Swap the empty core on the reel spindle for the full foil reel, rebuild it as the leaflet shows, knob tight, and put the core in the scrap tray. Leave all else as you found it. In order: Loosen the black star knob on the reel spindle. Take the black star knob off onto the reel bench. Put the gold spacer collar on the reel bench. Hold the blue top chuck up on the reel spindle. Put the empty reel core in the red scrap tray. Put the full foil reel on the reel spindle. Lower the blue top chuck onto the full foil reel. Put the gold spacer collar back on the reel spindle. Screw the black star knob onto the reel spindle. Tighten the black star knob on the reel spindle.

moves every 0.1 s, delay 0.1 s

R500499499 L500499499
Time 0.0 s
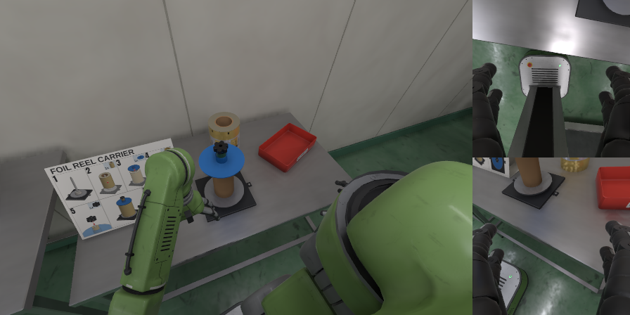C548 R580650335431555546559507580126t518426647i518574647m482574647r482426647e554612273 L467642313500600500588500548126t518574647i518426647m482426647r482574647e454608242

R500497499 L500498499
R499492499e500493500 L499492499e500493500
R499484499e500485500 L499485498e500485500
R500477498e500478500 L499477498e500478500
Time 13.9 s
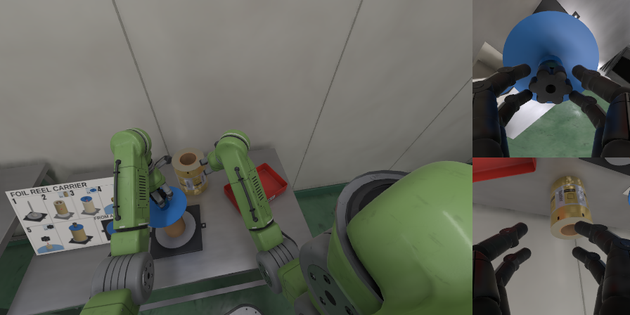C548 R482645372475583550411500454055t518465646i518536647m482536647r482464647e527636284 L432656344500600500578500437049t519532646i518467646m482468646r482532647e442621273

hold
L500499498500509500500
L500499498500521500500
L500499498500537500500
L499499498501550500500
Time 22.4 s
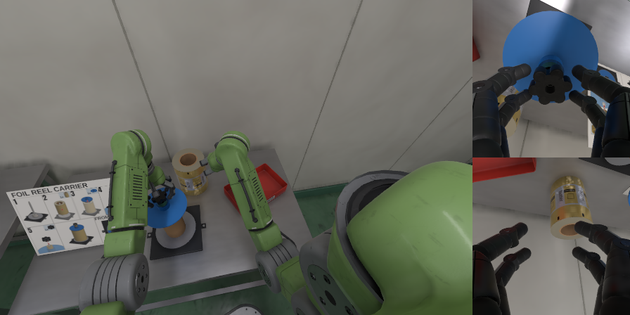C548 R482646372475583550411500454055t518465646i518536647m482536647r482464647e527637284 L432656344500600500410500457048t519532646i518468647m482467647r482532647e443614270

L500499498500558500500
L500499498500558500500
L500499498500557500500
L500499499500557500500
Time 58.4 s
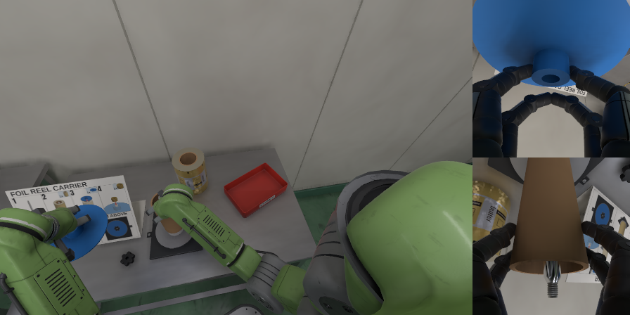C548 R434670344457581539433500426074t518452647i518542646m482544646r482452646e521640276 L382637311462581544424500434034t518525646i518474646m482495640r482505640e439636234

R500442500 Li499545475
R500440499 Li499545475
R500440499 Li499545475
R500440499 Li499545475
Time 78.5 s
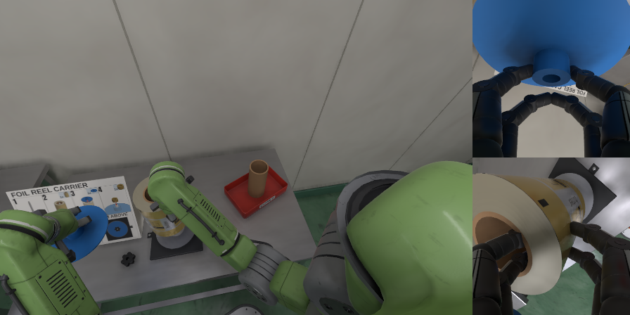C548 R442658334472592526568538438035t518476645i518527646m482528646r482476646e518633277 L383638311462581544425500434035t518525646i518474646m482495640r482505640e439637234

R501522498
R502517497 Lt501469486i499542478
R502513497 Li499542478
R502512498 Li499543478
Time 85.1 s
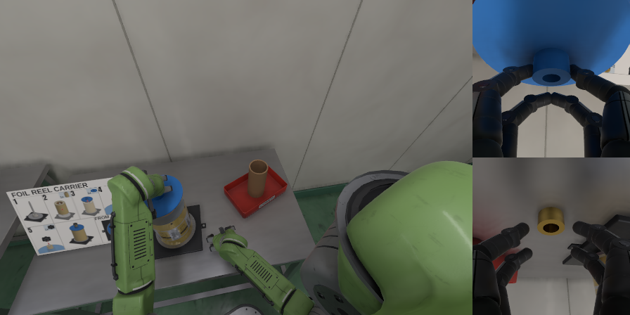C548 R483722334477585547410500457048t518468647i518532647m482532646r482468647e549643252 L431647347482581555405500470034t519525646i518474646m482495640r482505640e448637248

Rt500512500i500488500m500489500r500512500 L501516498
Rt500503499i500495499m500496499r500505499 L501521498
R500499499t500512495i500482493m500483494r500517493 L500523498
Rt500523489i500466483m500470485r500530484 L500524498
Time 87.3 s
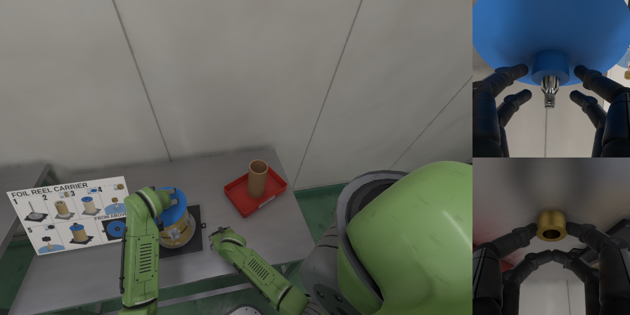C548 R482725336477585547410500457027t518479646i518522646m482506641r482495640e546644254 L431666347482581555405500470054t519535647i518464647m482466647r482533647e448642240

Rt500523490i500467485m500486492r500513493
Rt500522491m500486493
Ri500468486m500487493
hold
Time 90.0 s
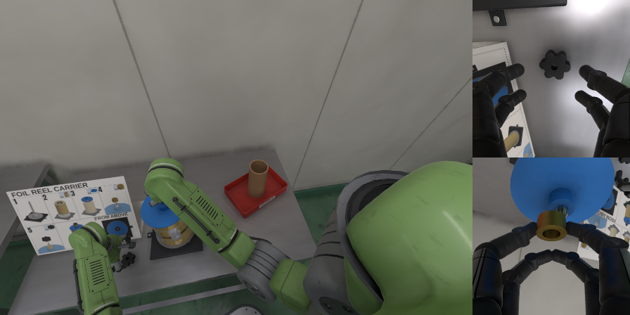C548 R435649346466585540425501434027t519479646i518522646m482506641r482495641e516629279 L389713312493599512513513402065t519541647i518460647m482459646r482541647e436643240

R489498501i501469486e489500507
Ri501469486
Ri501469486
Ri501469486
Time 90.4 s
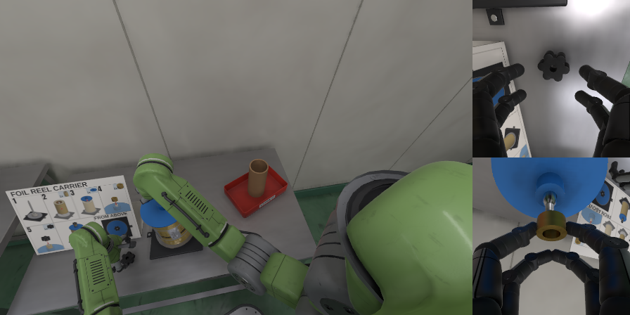C548 R430648346465585539426500432027t519479646i518522646m482506641r482495641e510627282 L389712313493599512513513402065t519541647i518460647m482459646r482541647e435643240

Ri501469486
Ri502469486
Rt499522491i502469486 L500500500
R502500499i502469487
Ri502469487 L501499500
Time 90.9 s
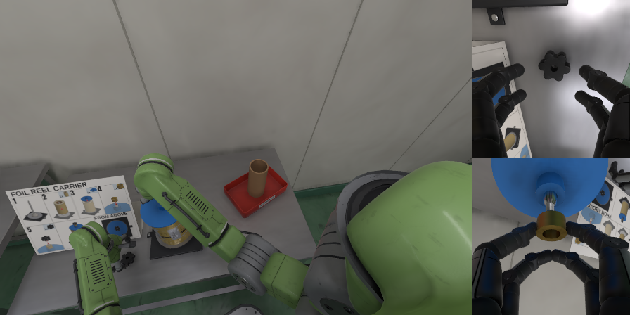C548 R430648347464585539426500432027t519479646i518522646m482506641r482495641e511627282 L389712313493599512513513402065t519541647i518460647m482459646r482541647e435643241

Ri502469486
R501499500i502469486
Ri502469486m500488493
R501502500i502469487 L501502500498501499500t500498500i500503500m500503500r500497500
R501507500i501469487 L500507500496503498500t500491499i500513499m500513499r500487499
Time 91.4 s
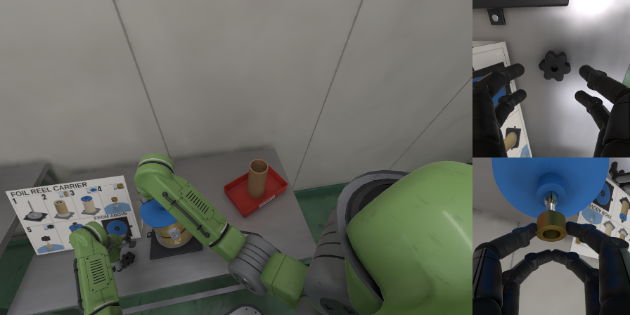C548 R430648347464585539426500432027t518479646i518522646m482506641r482495641e511627282 L388712313493599512513513402065t519541647i518460647m482459646r482541647e435643241

R501512500i501469487 L500512501494504496500t500495500i500505500m500505500r500495500
R501514500i501468486 L500516501492505495500t500495500i500503500m500504500r500496500
R501513499i501468486 L501517501493504496500t500492499i500510499m500510499r500490499
R501513499i501468486 L501517500496503498500t500499500i500501500m500501500r500499500
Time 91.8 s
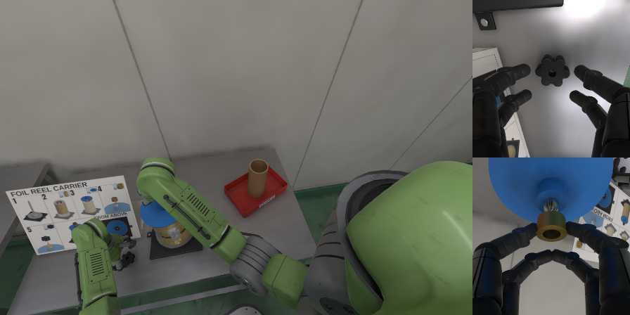C548 R430652347464585539426500432027t518479646i518522646m482506641r482495641e511628282 L388716313497600506510506401051t519535646i518467646m482466646r482533646e431640247

R501512499i501468486 L501516499t500496500i500504500m500504500r500496500
R502512499i501468486 L501516498t500492501i500504501m500504501r500496501
R502510498t500511496i501483495m500493497r500506497 L501512499t500490500i500504500m500504500r500496500
R501505499t500501500i500499500m500499500r500501500 Lt500495500i500505500m500504500r500495500
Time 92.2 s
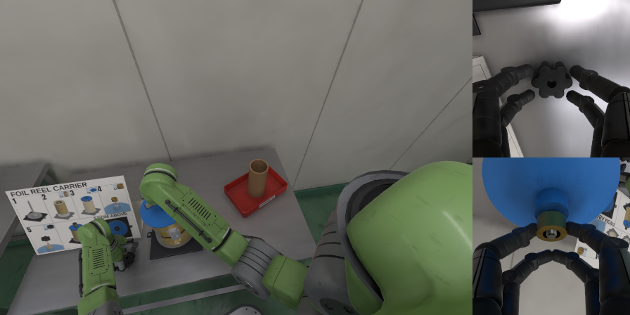C548 R430658347464585539426500432027t518479646i518522646m482506641r482495641e513630281 L388724313500600500506500400039t519528647i518472646m482472646r482528646e428638251

Rt500499500i500501500m500501500r500499500 Li500505500m500505500r500495500
Rt500499500i500501500m500501500r500499500 Li500501500
Rt500499500i500502500m500502500r500498500 Lt500494498i500507498m500506498r500494498
Rt500498500i500502500m500502500r500498500 Lt500485495i500520493m500518494r500480493
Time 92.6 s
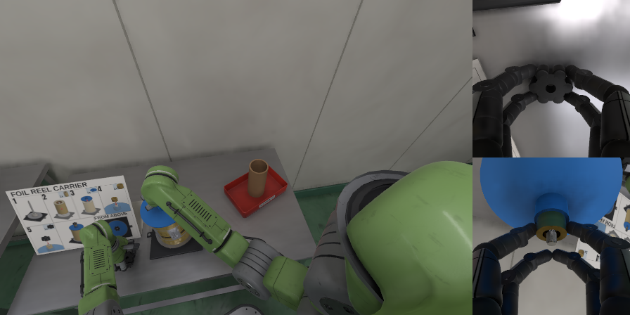C548 R430659347464585539426500432032t518477647i518525647m482508642r482493641e513631281 L388726313500600500506500400032t519523647i518475647m482476647r482524647e428638252

Rt500491500i500509500m500515503r500484503 Lt500477491i500531486m500530487r500470486
Ri500507500m500518504r500481504 Lt500479491m500529488r500471487
Rt501496500i500504500m500516503r500483504 Lt500481493i500528489m500526490r500474489
Ri500499500m500510502r500489502 Lt500483493i500526490m500524490r500476490
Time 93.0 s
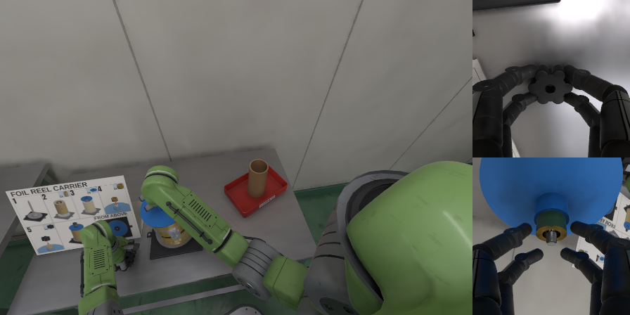C548 R430660347464585539426500432045t518469647i518531647m482520645r482481644e513631281 L389726313500600500506500400028t519520646i518476646m482477646r482522646e428638251

Rr500494501 Lt500484494i500524491m500522491r500478491
Ri500499500m500503501 Lt500485495i500523492m500521492r500479492
Lt500486495
Li500522492m500520492r500480492
Rm500501500 Lm500520493r500480493
Lm500519493
hold
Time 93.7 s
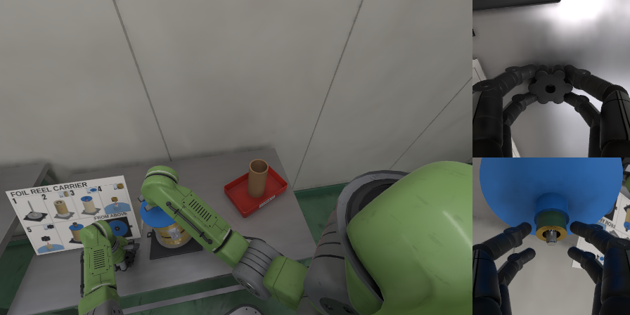C548 R430659347464585539426500432045t519469647i518531647m482530647r482470646e513631281 L389726313500600500506500400028t519521646i518476646m482477646r482522646e428638251

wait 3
R501499499
hold
hold
R506488494 L501488499
R511477490t500497500i500503500m500503500r500496501 L502477500502498500500
R519469489500501501500t500492500i500508500m500509500r500491501 L506466503507494502500
R528470493500503500500t500487500i500513500m500514500r500486500 L511459504513490503500
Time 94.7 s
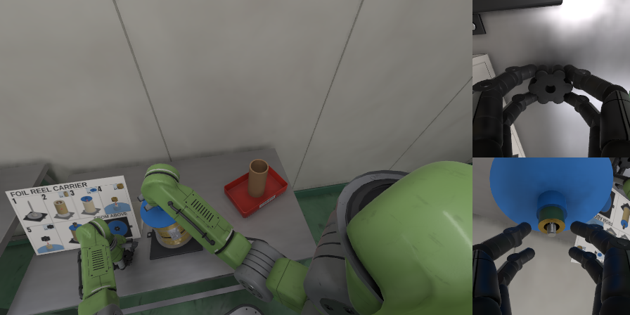C548 R433654344464585539426500432048t519468647i518532647m482532647r482468647e515630279 L389720313500600503508503400028t519521646i518476646m482477646r482522646e430639249

R539479506501505500500t500484500i500517500m500517500r500483500 L516450506519485504500t499487495i500521493r500481493
R547491521501507500500t500485500i500515500m500515500r500485500 L519444508523481504500
R551500530501508500500t500491500 L520442510522480503500
R551501531501509501500 L520441512520480500500
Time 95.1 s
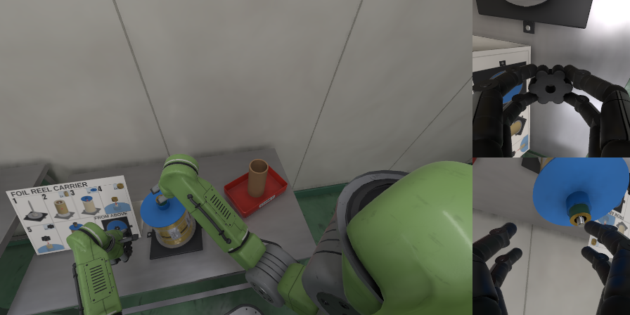C548 R446647348466584542422500437081t519451647i518548647m482548647r482452647e521630278 L394702317492597525525526407028t518521646i518476646m482477646r482522646e439645236

R551502531501509501500 L519441512517481497500
R550501530501509500500i500501500 L519442512513481495500
R549501529501508500500 L518441512508481493500
R546500527502508500500 L519441513504481491500
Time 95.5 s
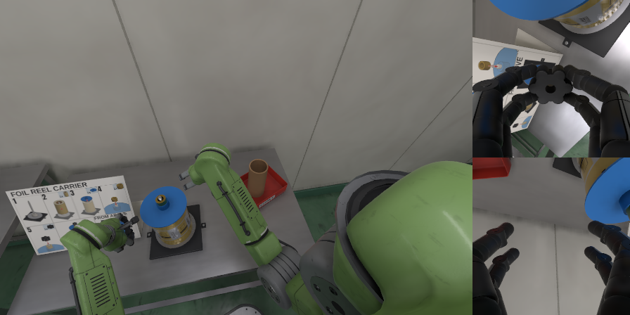C548 R469647362471583547415499448089t519447647i518552647m482553647r482448647e527631277 L402675323484588545552546428028t518521646i518476646m482477646r482522646e444645229

R537501522501507500500 L519440514498481489500
R527501516501505500500 L522444517492481487500t500486495r500480492
R515500508 L531458525487480486500
L541475532483478485500
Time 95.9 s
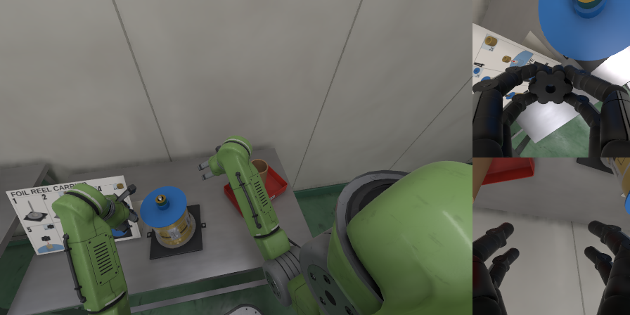C548 R483648371474582550411499455089t519447647i518552647m482553647r482448647e530631278 L410652329486592536576533444028t518521646i518476646m482477646r482522646e441639243

L545490534480479487500
R500499499 L543497532481482489500
L534501524485487492500
L523501516489491494500
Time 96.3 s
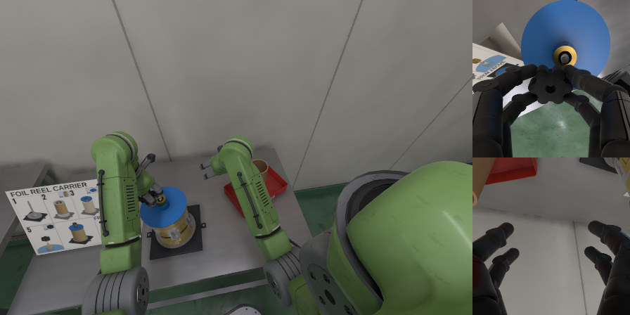C548 R484648371474582550411500455089t519447647i518553647m482553647r482448647e530631277 L426649340495599511592509461028t518521646i518476646m482477646r482522646e441622266

L512500506494495497500
L504499500
hold
hold
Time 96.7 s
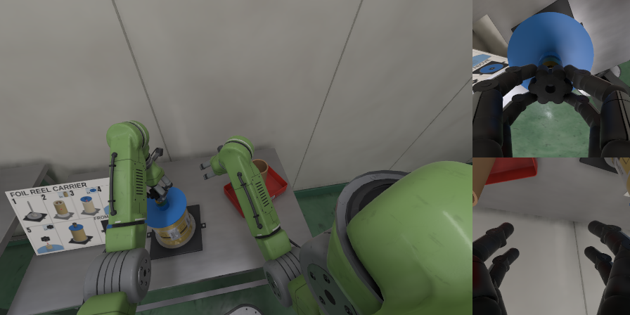C548 R484648370474582551411500455089t519447647i518553647m482553647r482448647e530631277 L432650344500600499595500469028t518521646i518476646m482477646r482522646e442615273

R500499499500501500500
hold
hold
L499499498
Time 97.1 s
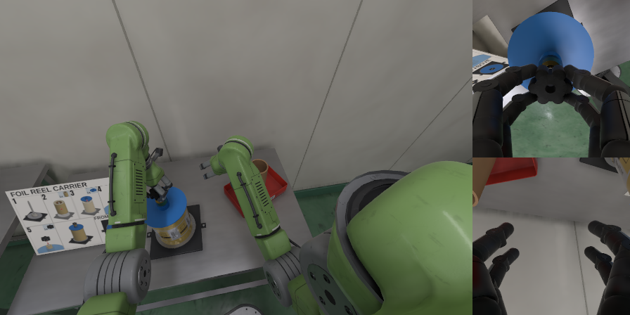C548 R484648371475582551410500456089t519447647i518553647m482553647r482448647e530631277 L432650344500600500595500468028t518521646i518476646m482477646r482522646e442615273

hold
hold
hold
hold
L501504499
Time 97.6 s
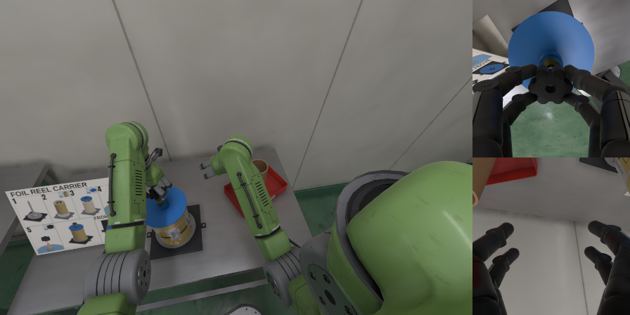C548 R484648371475582551410500456089t519447647i518553647m482553647r482448647e530631277 L432650344500600500595500468028t518521646i518476646m482477646r482522646e442615273

L501509499
L501510498
L500507498
L500506498
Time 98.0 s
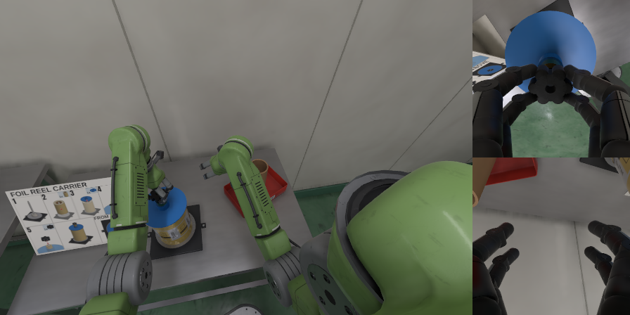C548 R484648371475582551410500456089t519447647i518553647m482553647r482448647e530631277 L432653344500600500595500468028t518521646i518476646m482477646r482522646e442618272

L500506498
hold
hold
L500502499500508500500i500522492m500520493r500480493
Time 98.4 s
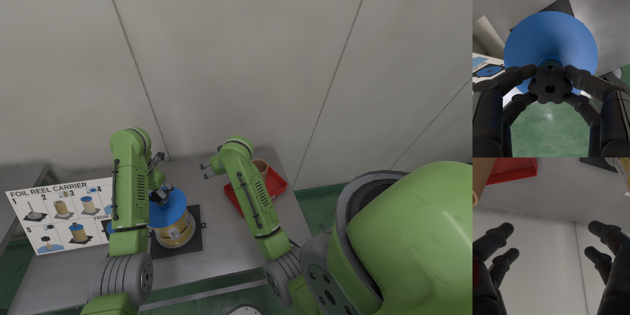C548 R484648371475582551410500456089t519447647i518553647m482553647r482448647e530631277 L432655344500600500595500468028t519521646i518476646m482477646r482522646e442619272

L500502499500517500500
L500502499500527500500
L500502499499536500500
L500502499499546500500
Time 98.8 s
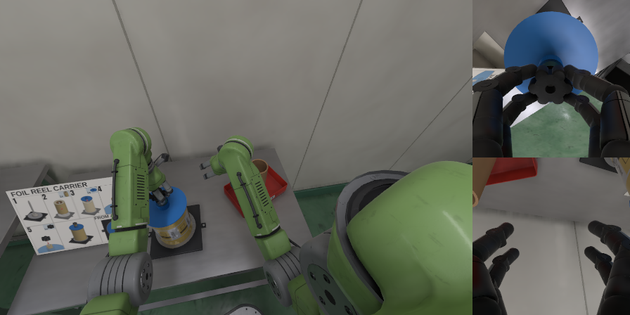C548 R484648371475582551410500456089t519447647i518553647m482553647r482448647e530631278 L432655345500600501586501449028t518521646i518476646m482477646r482522646e442619273

L500502499500552500500
L500502499500555500500
L501502499500556500500
L501502499500557500500
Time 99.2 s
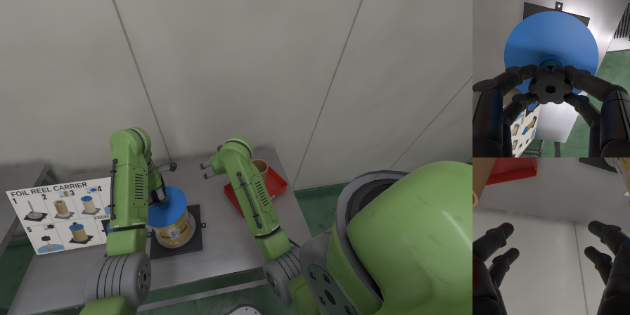C548 R484648371475582551410500456089t519447647i518553647m482553647r482448647e530631278 L432655345500600500525500403028t518521646i518476646m482478646r482522646e442616272

L501502499500557500500
Re500501501 L501502499500556500500e501489498
L501502499500556500500
L501502499500556500500
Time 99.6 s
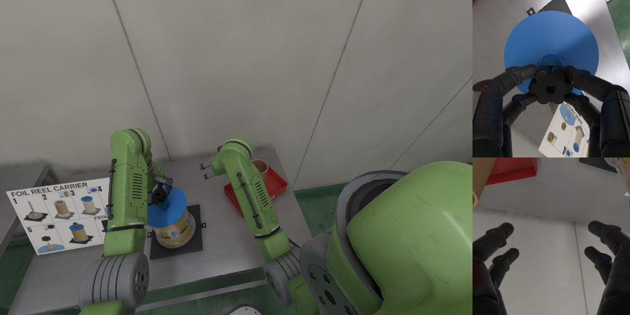C548 R484648371475582551410500456089t519447647i518553647m482553647r482448647e530632278 L432656345500600500449501414028t518521646i518476646m482478646r482522646e443614271

L501502499500557501500
L502502499500557501500
L502502499500556500500
L502502499500556500500
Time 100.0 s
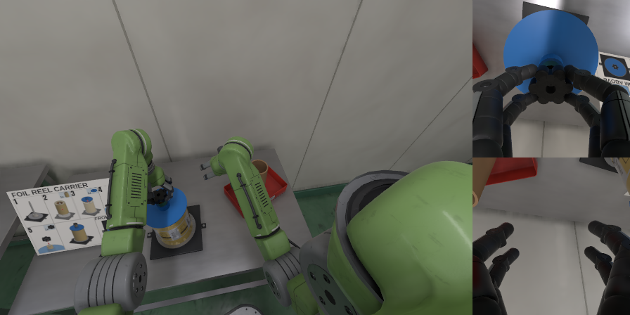C548 R484649371475582551410500456089t519447647i518553647m482553647r482448647e530632278 L432656345500600501403500476028t519521646i518477646m482478646r482522646e443610270

L501501499500556500500t500485495r500478492
L501501498500557500500
L501501498500557500500
L501501498500556500500
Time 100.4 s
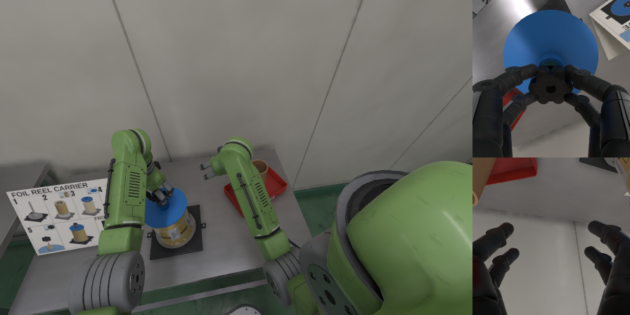C548 R484649371475582551410500456089t519447647i518553647m482553647r482448647e530632278 L432656345500600501410500543028t519521646i518476646m482478646r482522646e443607269

L501501498500556500500
L501500498500556500500
L501500498500556500500
L501500498500556500500
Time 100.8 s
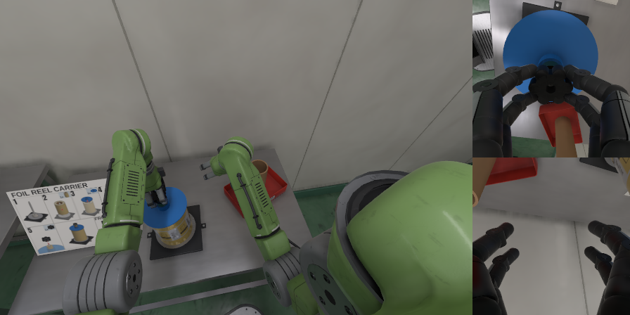C548 R484649371475582551410500456089t519447647i518553647m482553647r482448647e530632277 L432656345500600500477500597028t519521646i518476646m482478646r482522646e443604268

L501500498500556500500
L501500498500555500500t500486495i500521493r500479492
L501499498500555500500e500498501
L500499498500555500500e500503501
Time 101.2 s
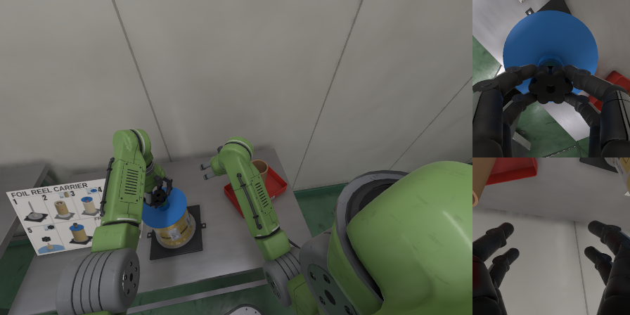C548 R484649371475582551410500456089t519447647i518553647m482553647r482448647e530632277 L432656344500600500553500585028t519521646i518476646m482478646r482522646e443600268

L500500498500556500500t500490497i500516495m500514495r500484495
Re499499502 L500500499500556500500t500496499i500506499m500505499r500495499e500501501
L500499499500552500500t500501500i500499500m500499500r500501500
L500500499500534500500t500501500i500499500m500499500r500501500
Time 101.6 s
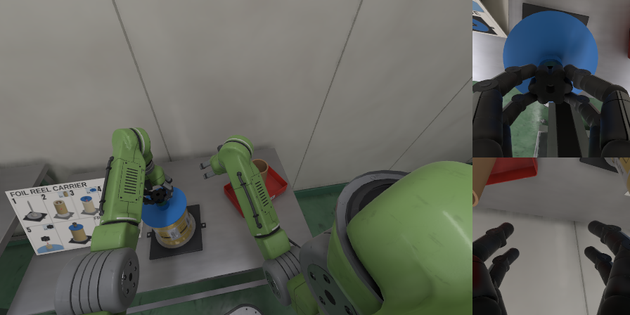C548 R484647371475582551410500456089t519447647i518553647m482553647r482448647e530632278 L432655345500600500597500523030t519521646i518475646m482477646r482523646e443599268

L500500499t500502500i500499500m500499500r500502500
Lt500503500i500499500m500498500r500502500
Lt500507500i500495500m500495500r500505500
Lt500508500i500492500m500493500r500507500
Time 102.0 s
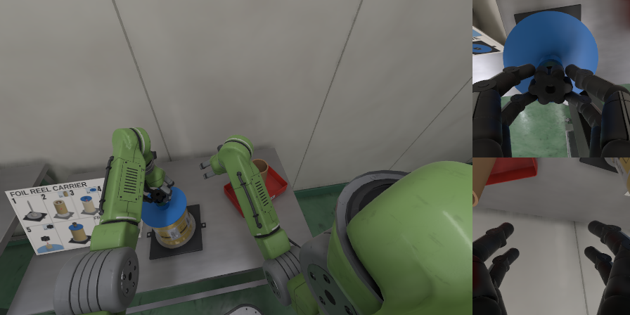C548 R484647371475582551410500456089t519447647i518553647m482553647r482448647e530632278 L432655344500600500600500503035t519525646i518473647m482475646r482526647e443598268

Li500494500
Lt499503500i500498500m500496500
L500499498500499500500
L500499498500491500500
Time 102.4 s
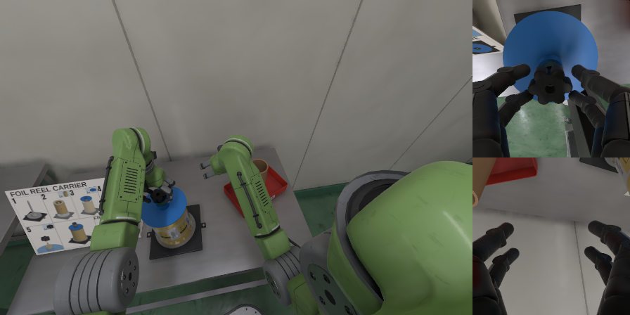C548 R484647371475582551410500456089t519447647i518553647m482553647r482448647e530632278 L432655344500600500600500503048t519532646i518467647m482468646r482532647e443598268

L500499499500479500500t500501500
L500500499500463500500
L499499498500450500500
L500499498500444500500
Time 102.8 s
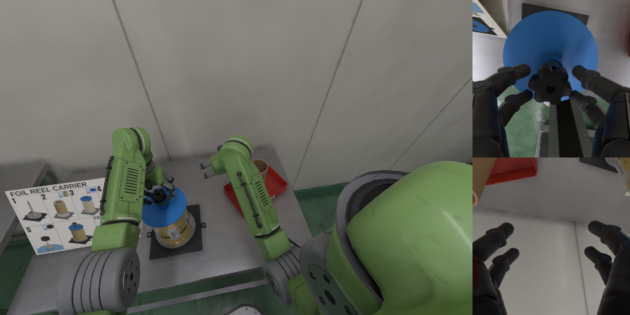C548 R484647371475582551410500456089t519447647i518553647m482553647r482448647e530632278 L432655344500600500595500531049t518532646i518467647m482468646r482532647e443600268

L500499498501442500500
L500500498501442500500
L499500498500442500500
L500499498499442500500
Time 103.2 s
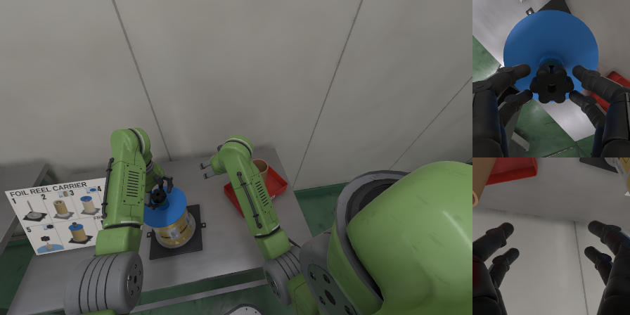C548 R484647371475582551410500456089t519447647i518553647m482553647r482448647e530632278 L432655344500600501534499594049t518533646i518467647m482468646r482532647e443605268

L500499498500442500500
L500499499500443500500
L500500499500442500500
L500499499500442500500
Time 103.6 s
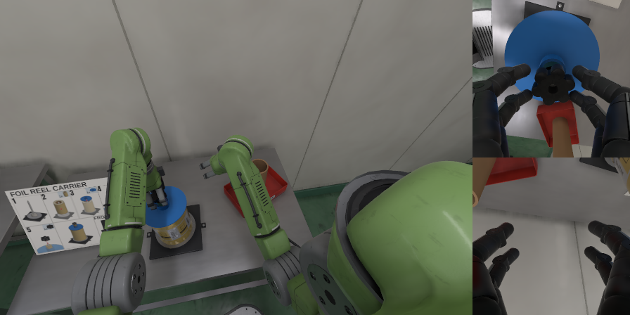C548 R484647371475582551410500456089t519447647i518553647m482553647r482448647e530632278 L432655344500600500463500593049t518533646i518467647m482468646r482532647e443609269

L500500498500442500500
L500499499500442500500
L500499499500442500500
L500499499500442500500
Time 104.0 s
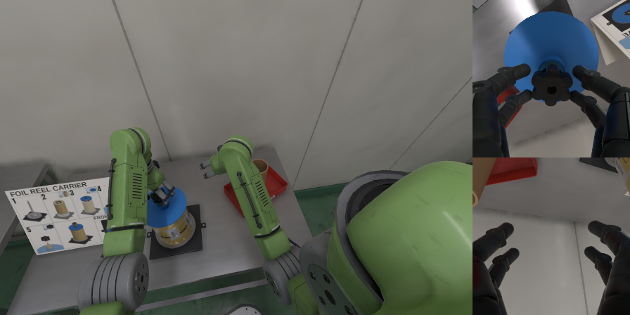C548 R484647371475582551410500456089t519447647i518553647m482553647r482448647e530632278 L432655344500600500403500526049t518533646i518467647m482468646r482532647e443613270

L500499498500443500500
L500500498500442499500e499503502
L500499499500442499500e499499501
L500499499500442500500
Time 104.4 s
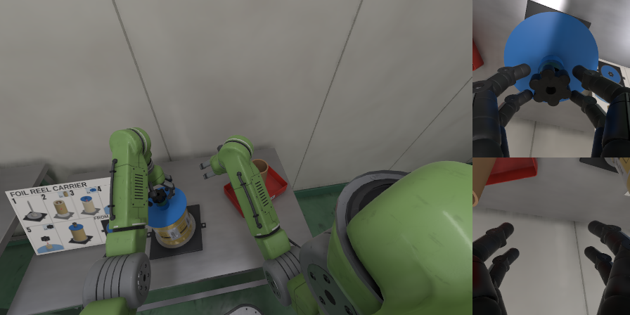C548 R484648371475582551410500456089t519447647i518553647m482553647r482448647e530632277 L432655344500600500415500447049t518533646i518467647m482468646r482532647e443616271

Re499501501 L500499498500442500500e500500500
L500500498500443500500e500499500
L500500499500442500500e500500500
L500500499500442500500e500501501
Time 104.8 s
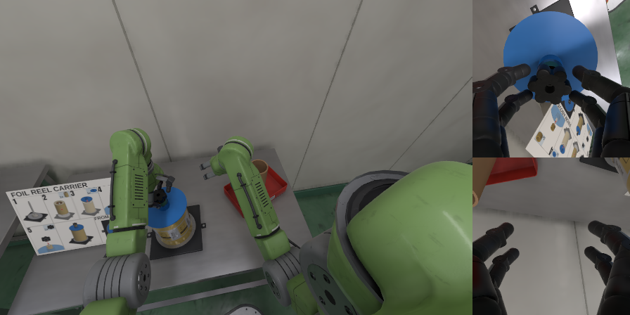C548 R484648371475582551410500456089t519447647i518553647m482553647r482448647e530632277 L432656344500600500481500402049t518533646i518467647m482468646r482532647e442616271

L500499499500444500500t500498500i500503500m500502500r500497500e500499501
L500499498500455500500t500492500i500508500m500508500r500492500
L500499498501469500500t500497500i500502500m500501500r500498500
L500499498501482500500t500491498i500513497m500513497r500487497
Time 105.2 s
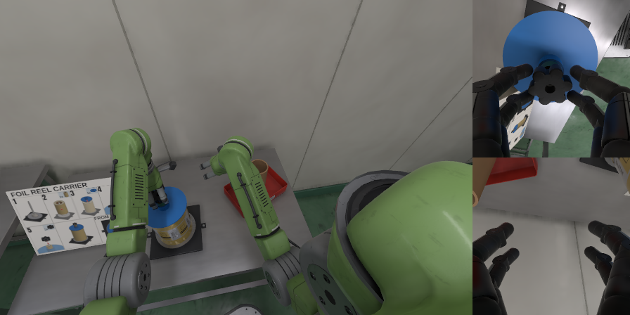C548 R484648371475582551410500456089t519447647i518553647m482553647r482448647e530632278 L432655344500600500545500411043t518530646i518470647m482470646r482529647e442616271

L500499499500491500500t500481493i500529489m500528490r500472489
Lt500471488i500541480m500540481r500460480
L500499498500502500500t500474488i500540478m500539479r500461479
L501498498500510500500i500539479m500538480
